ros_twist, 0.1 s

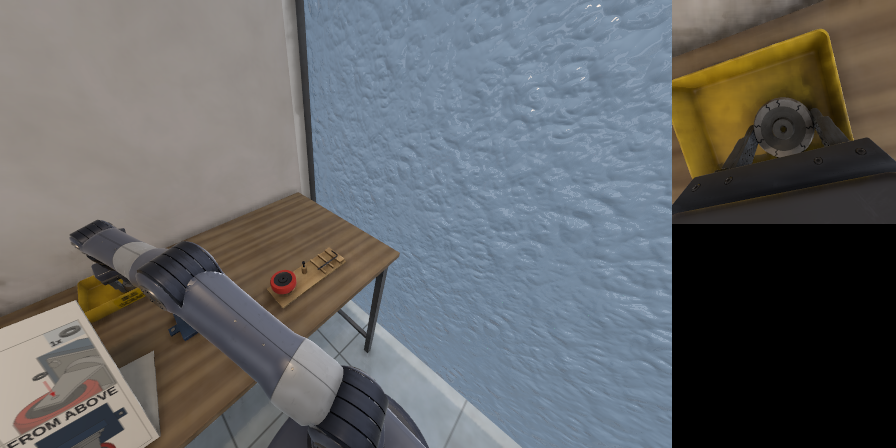R 750 198 24, 30 0 -95, -2 -100 -1, 74. Base. Camera 2 92 585, 55 -57 -61, -72 -70 0

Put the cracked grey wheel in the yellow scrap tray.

twist: {linear: {x: 0.001, y: 0.001, z: -0.008}, angular: {x: 0.00, y: 0.00, z: 0.00}}
gripper: {position: 0.063}
cmd_vel: {linear: {x: 0.000, y: 0.000}, angular: {z: 0.00}}
